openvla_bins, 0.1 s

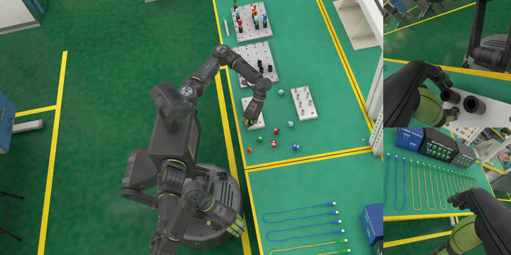R 141 348 1460, 19 53 83, 86 31 -40, 96, tips 15 -12 123, 21 106 124, 4 106 125, -13 107 122, -28 104 102. L 306 -35 2015, 18 53 83, 63 -71 32, 36, tips 15 -21 125, 24 -73 125, 6 -72 125, -10 -40 66, -22 -39 59. Camera 1750, -19 -53 -83

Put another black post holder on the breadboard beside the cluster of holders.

128 128 128 128 128 128 255 128 128 128 128 128 128 128 128 128 128 128 128 128 128 128 128 128 128 128 128 128 41 128 127 128 128 130 128 128 130 128 128 128 128 128 128 128
